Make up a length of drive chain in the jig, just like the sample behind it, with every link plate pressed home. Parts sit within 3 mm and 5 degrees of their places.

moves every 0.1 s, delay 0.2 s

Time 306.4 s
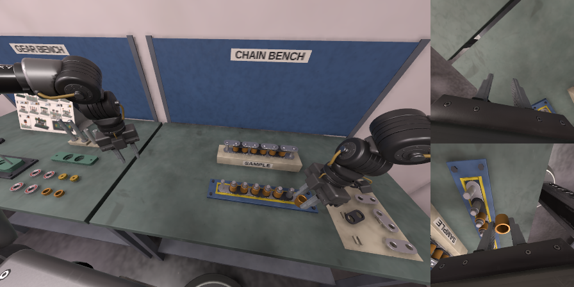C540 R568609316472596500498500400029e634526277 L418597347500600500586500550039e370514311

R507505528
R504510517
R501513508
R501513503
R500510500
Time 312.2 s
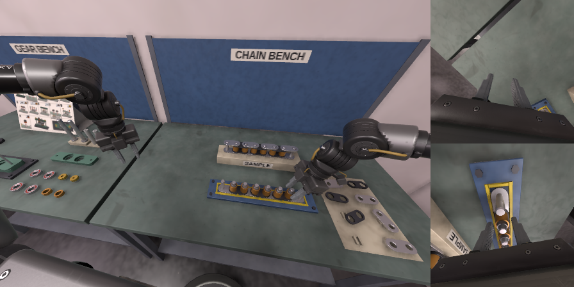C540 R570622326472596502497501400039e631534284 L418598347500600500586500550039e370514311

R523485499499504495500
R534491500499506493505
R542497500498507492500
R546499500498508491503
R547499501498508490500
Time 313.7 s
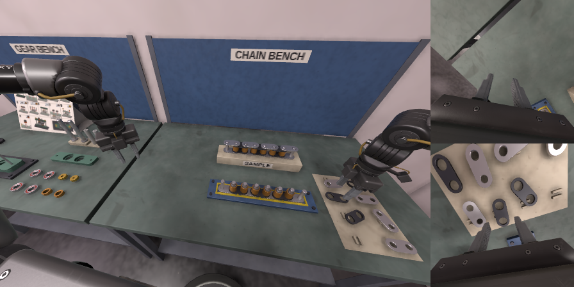C540 R620624325499600500474499404052e638531272 L418597347500600500586500550039e370514311

R500509500
R500505500
hold
hold
hold
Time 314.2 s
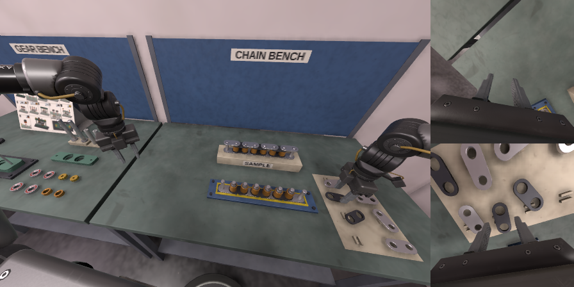C540 R620628326500600500474500404052e639533273 L418597347500600500586500551039e370514311

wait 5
R500501500
R501504500
R501507500
R501509499
R501510499
R501510499
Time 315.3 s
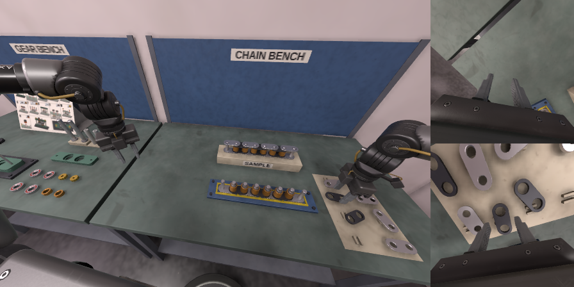C540 R620631326500600500474500404052e639535273 L418597347500600500586500550039e370514311

R501508499
R500505500
R500503500
hold
hold
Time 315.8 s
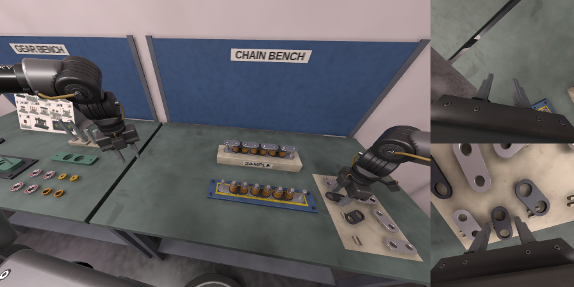C540 R621634325500600500474500404052e639537274 L418597347500600500586500551039e370514311

hold
R500500500500501500460
R500500500499501500460
R500500500499500500460
R500500500500499500460
R500500500500500500464
hold
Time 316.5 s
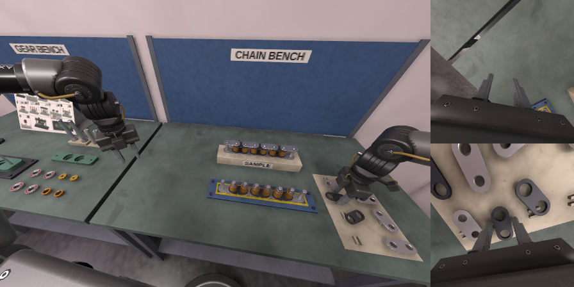C541 R621635325500600500473500404036e639537274 L418597347500600500586500551039e370514311

R500500499500500500500
hold
hold
R500500500
hold
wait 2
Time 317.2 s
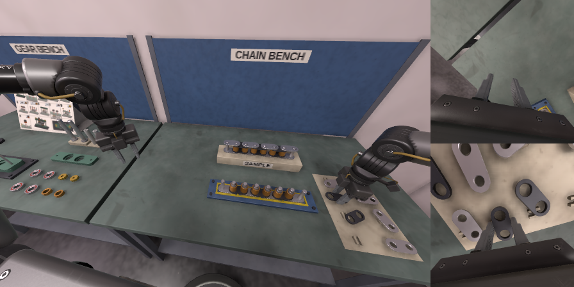C540 R621635325500600500473500404036e639537274 L418597347500600500586500550039e370514311

R500496500
R499492500
R497485499
R494479498500499500500
R488470499500496500500
R481465500500494500500e494477501
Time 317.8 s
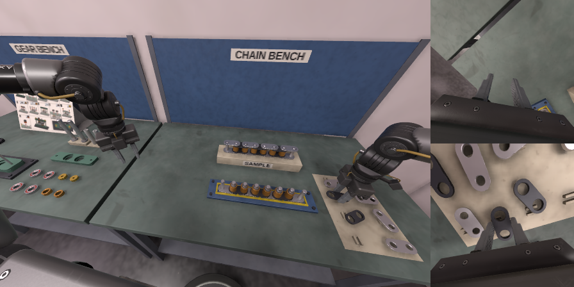C540 R619628325500600500474500403036e639534273 L418597347500600500586500551039e370514311

R474464500500493500500e491475503
R470468499500493500500
R464476501500494500500
R460484503
R456492504499499500500
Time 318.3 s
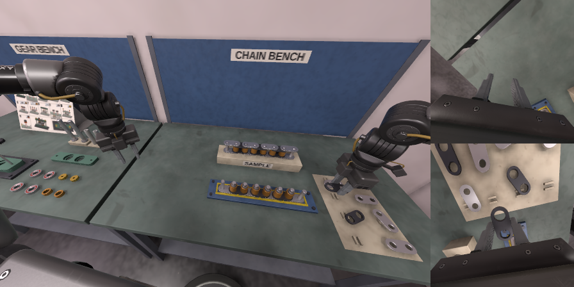C540 R607614325500600501484501401036e635524275 L418598347500600500586500551039e370514311

R453496504
R451498504
R452499504e473494525
R451499504e470494525
R451499504
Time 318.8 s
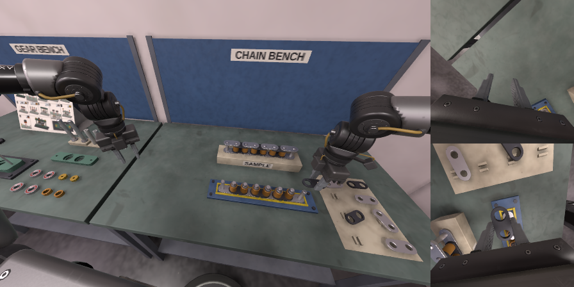C541 R583611327500600500485500401036e623521287 L418598347500600500586500550039e370514311

R450498504
R451497504
R453496504
R454497503
R452498503
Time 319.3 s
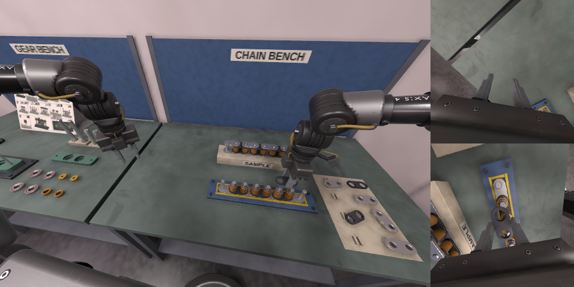C541 R556610330500600500485500401036e607519299 L418598347500600500586500550039e370514311

R451499503
R451500504e457498516
R452501505
R456505506
R463508505
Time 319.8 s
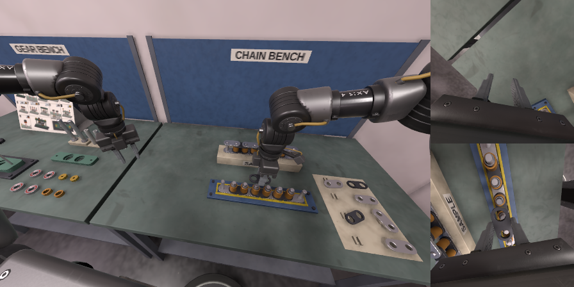C541 R534610332500600499485500401036e586519308 L418598347500600500586500551039e370514311

R474511505
R484512504
R493513501
R498512499
R501509499
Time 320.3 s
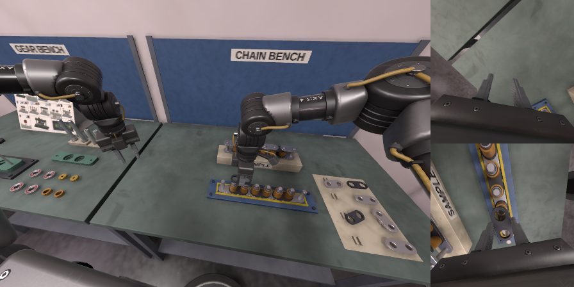C541 R522616334500600500485500401036e574524312 L418598347500600500586500550039e370514311

R501505500
hold
R500500500
hold
hold
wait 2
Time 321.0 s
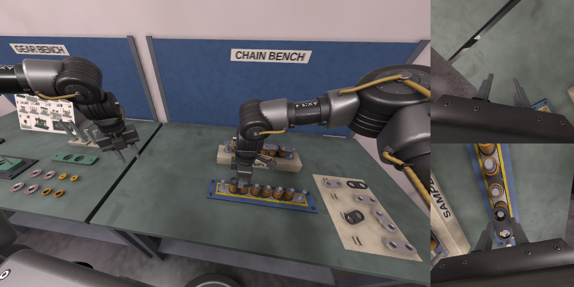C540 R522619334500600500485500401036e574526313 L418598347500600500586500551039e370514311

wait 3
R500501500500499500500
R500502499
R500503499
R500504499
R500505499
R501505499
R501504499
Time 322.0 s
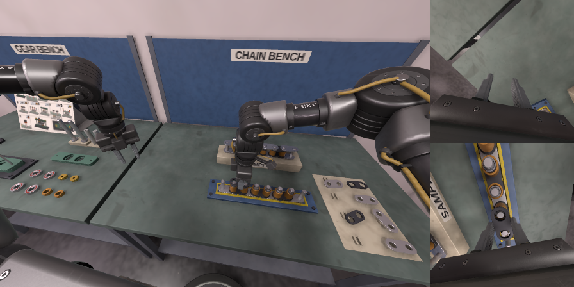C540 R522621334500600500486500401036e574527313 L418598347500600500586500551039e370514311

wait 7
R500500500
hold
R500501500
R500501500
R499502500
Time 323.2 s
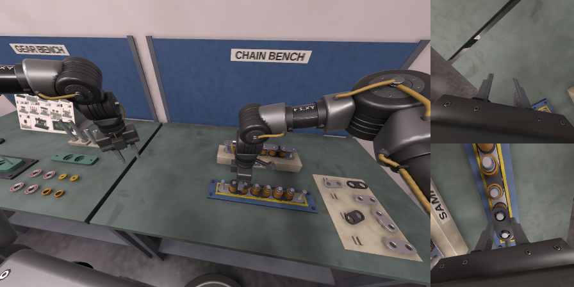C540 R522622334500600500486500401036e574528314 L418598347500600500586500550039e370514311

R499503500501500499500
R500503500
R500503500
R500503500
hold
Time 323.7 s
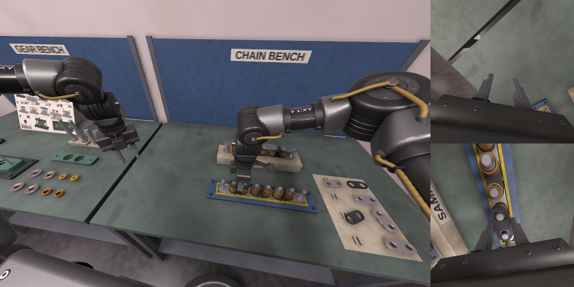C540 R522623334501600500486501401036e573529314 L418598347500600500586500551039e370514311

R500502500
hold
hold
R500502500500500500500
hold
hold
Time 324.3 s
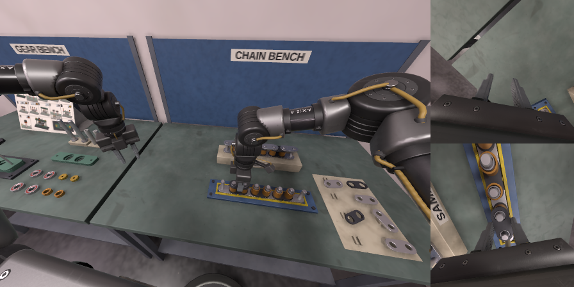C540 R522624334501600500486500401036e573529314 L418598347500600500586500551039e370514311

hold
hold
hold
R500503500
R500504501
R500505501
R500506501
R500507501
R500508501
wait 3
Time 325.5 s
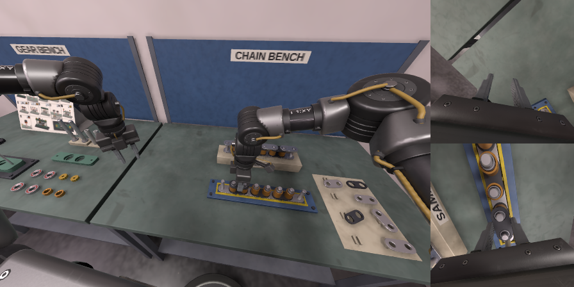C540 R522624335501600500486500401036e573530315 L418598347500600500586500551039e370514311

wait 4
R500507501
R500506501
R500504500
R500502500
R500500500
R500498501
hold
R500497500
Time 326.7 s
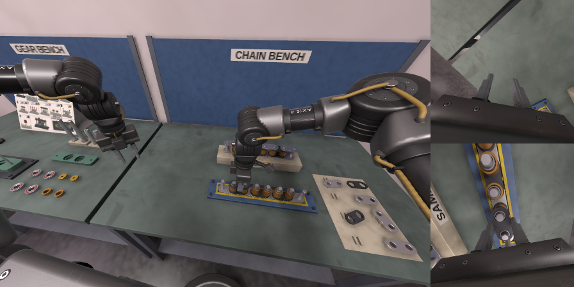C541 R522623334501600500486500401036e573529314 L418598347500600500586500551039e370514311

hold
R500497500
hold
hold
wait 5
R500499500
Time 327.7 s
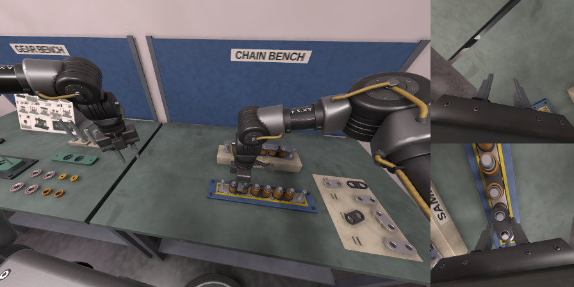C541 R522623334501600500486500401036e573529314 L418598347500600500586500550039e370514311

R500500500
R500501500
R500502500
hold
R500502500
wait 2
R500502500500500500514
R500502500500500500510
hold
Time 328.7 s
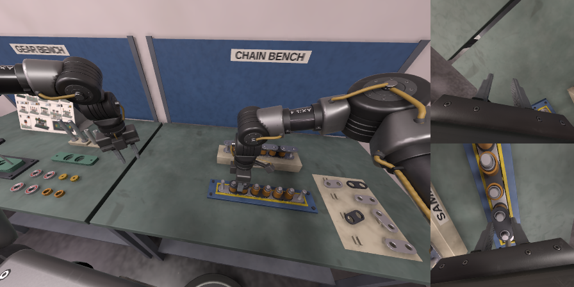C540 R522624334501600500486500401036e573529314 L418598347500600500586500550039e370514311

hold
hold
hold
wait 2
R500496500
R500491500
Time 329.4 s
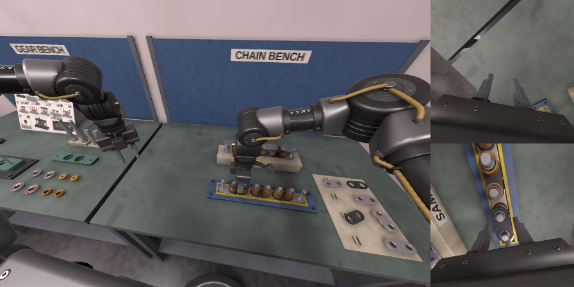C540 R522624334501600500486500401046e573530314 L418598347500600500586500551039e370514311

R501484499500501500500
R503479498500503500500
R508480497500507500500
R512484497500512500500
R517490498500516500500
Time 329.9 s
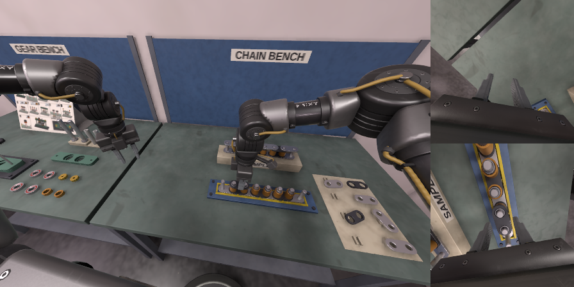C540 R523616334501600500482501402046e576525312 L418598347500600500586500550039e370514311

R520493498500518501500e520494494
R522493497500520501500e520490492
R522492496500520500500e518486491
R522493495500520500500e518489491
R521493495500519500500
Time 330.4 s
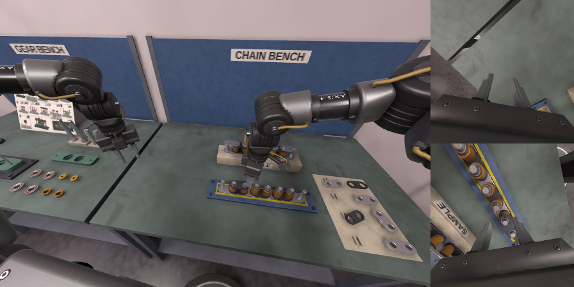C540 R534612332500600500449501414046e585520309 L418598347500600500586500550039e370514311

R521494496500519500500
R522494496500520500500
R523495495500520500500
R523495494500519501500
R524497492500519501500
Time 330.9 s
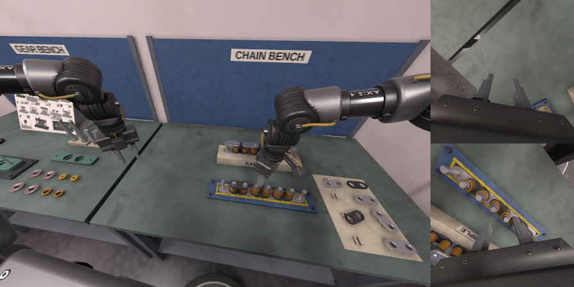C541 R545609329500600501423500437046e595518304 L418598347500600500586500551039e370514311

R526500491500520502500
R527502490499520502500
R528503489499519502500
R528503490500519502500
R528504490500519502500
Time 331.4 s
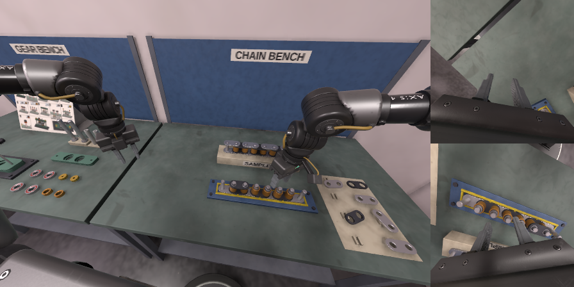C540 R557609325497600501407498464046e610520297 L418598347500600500586500551039e370514311

R529504490500520502500
R529504491500520502500e528505478
R528504491500519503500e526505477
R528504492500519503500
R528504492500520502500
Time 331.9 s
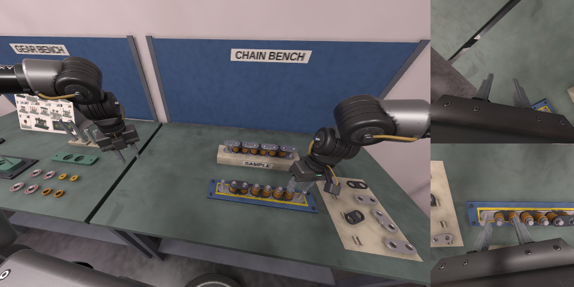C541 R572611320493600503400493500046e625523287 L418597347500600500586500550039e370514311

R528504492500520502500
R528502491500519502500
R529502490500519502500
R528502490500519502500
R528504491500520502500
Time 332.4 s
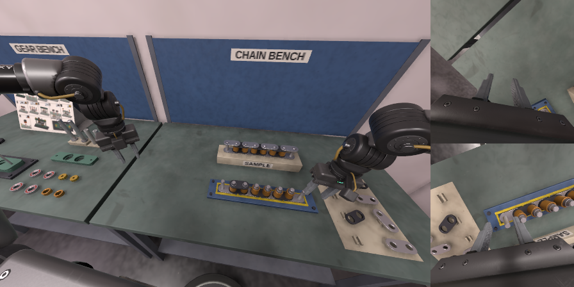C541 R585612316491599506406489531046e637528274 L418597347500600500586500550039e370514311

R528504491500520502500
R529504491500520502500e517506472
R529503491500519502500
R529503491500519502500
R528503491500519502500
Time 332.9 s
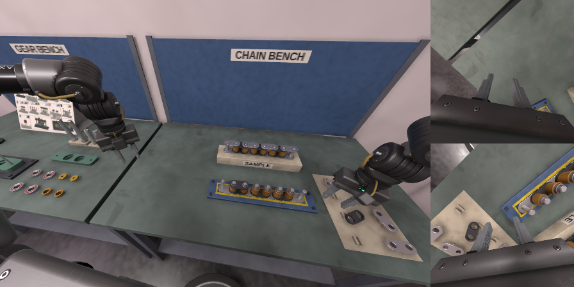C540 R600614311489599509422486561046e646532260 L418598347500600500586500550039e370514311

R528503492500520503500
R528504492500519502500
R529506492500519502500
R529511492500518502500
R529517494501517502500
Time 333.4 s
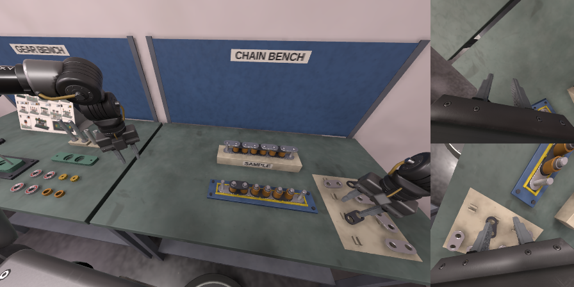C540 R614617306489599513448483584046e651538246 L418598347500600500586500551039e370514311

R526524498501515502500
R522527501501512502500
R513524502501507501500
R505518502
R501511502
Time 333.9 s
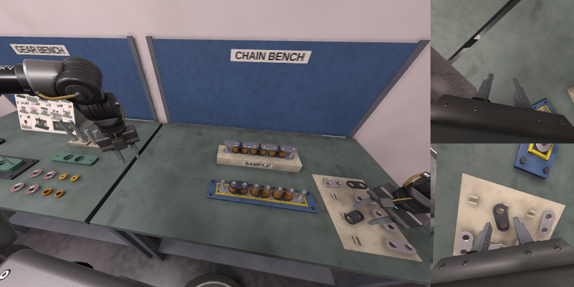C540 R626628305488598517470480593046e653545238 L418598347500600500586500551039e370514311

R500506501500500500500
R500503500
hold
R500500500
hold
